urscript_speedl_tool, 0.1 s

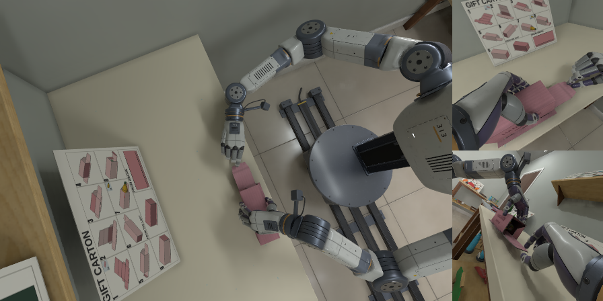R 36 952 119, -3 68 -73, -2 -73 -68, 4, tips 15 33 123, 16 60 124, 6 43 73, -10 40 65, -22 39 59. L 93 911 -19, -13 89 43, 97 2 26, 64, tips 14 -9 125, 21 -91 128, 4 -85 126, -12 -85 122, -28 -86 109. Camera 989, 0 99 16, 100 0 0

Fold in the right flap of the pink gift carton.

speedl(in_tool([0.021, 0.019, 0.043, 0.00, -0.08, 0.08]), a=5) # right
rq_move(219) # right
set_thumb([0.000, 0.000, 0.000]) # right
set_index([0.000, 0.000, 0.000]) # right
set_middle([0.000, 0.000, 0.000]) # right
set_ring([0.000, 0.000, 0.000]) # right
set_little([0.000, 0.000, 0.000]) # right
speedl(in_tool([0.000, 0.000, 0.000, 0.00, 0.00, 0.00]), a=5) # left
rq_move(127) # left
set_thumb([0.000, 0.000, 0.000]) # left
set_index([0.000, 0.000, 0.000]) # left
set_middle([0.000, 0.000, 0.000]) # left
set_ring([0.000, 0.000, 0.000]) # left
set_little([0.000, 0.000, 0.000]) # left
